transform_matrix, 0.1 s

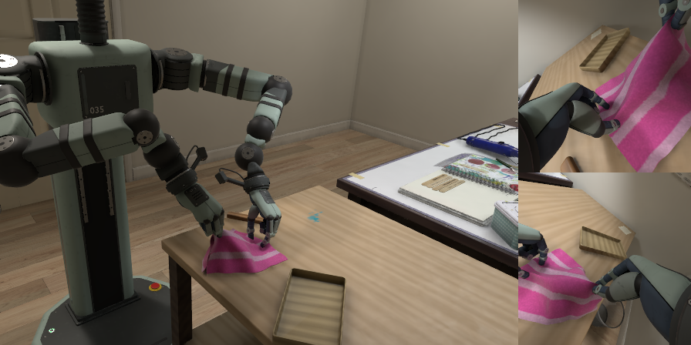R 532 43 87, -3 30 -95, 100 5 -1, 0, tips 13 33 105, 15 43 105, 5 38 53, -8 36 47. L 515 171 14, 3 -29 -96, -99 -13 0, 14, tips 12 -20 104, 13 -58 105, 5 -37 63, -8 -34 56. Camera 1144 -387 544, -69 61 -39, 64 76 5
right matrix: -0.047 0.999 -0.025 0.532 0.953 0.053 0.297 0.043 0.298 -0.010 -0.955 0.087; gripper: 0.000; thumb: 0.013 0.033 0.105; index: 0.015 0.043 0.105; middle: 0.005 0.038 0.053; ring: -0.008 0.036 0.047
left matrix: 0.127 -0.991 0.035 0.515 -0.949 -0.131 -0.288 0.171 0.290 0.003 -0.957 0.014; gripper: 0.014; thumb: 0.012 -0.020 0.104; index: 0.013 -0.058 0.105; middle: 0.005 -0.037 0.063; ring: -0.008 -0.034 0.056

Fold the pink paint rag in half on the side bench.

right thumb: 0.015 0.052 0.097; index: 0.017 0.025 0.097
left matrix: 0.127 -0.991 0.035 0.515 -0.949 -0.132 -0.288 0.171 0.290 0.004 -0.957 0.011; index: 0.012 -0.058 0.105; middle: 0.005 -0.037 0.062; ring: -0.008 -0.034 0.055
